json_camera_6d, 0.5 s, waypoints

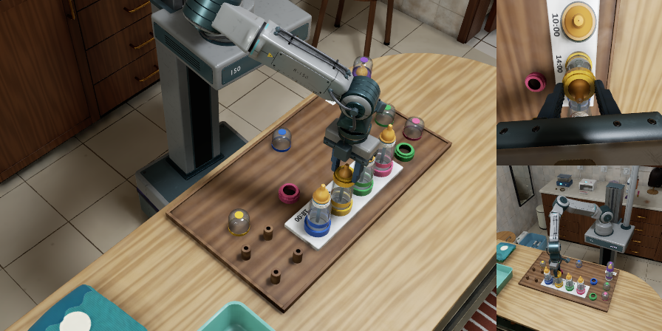R 221 12 1453, -1 66 75, 78 47 -41, 44. Base. Camera 1260, 1 -65 -76
{"arm": {"position": [0.221, 0.012, 1.453], "rotation": [0.623, -0.583, 0.522, 0.782, 0.473, -0.406], "gripper": 0.044}, "base": [0.000, 0.000, 0.000]}

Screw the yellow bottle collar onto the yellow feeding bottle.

{"arm": {"position": [0.220, 0.021, 1.460], "rotation": [0.964, 0.208, -0.165, -0.265, 0.726, -0.635], "gripper": 0.033}, "base": [0.000, 0.000, 0.000]}
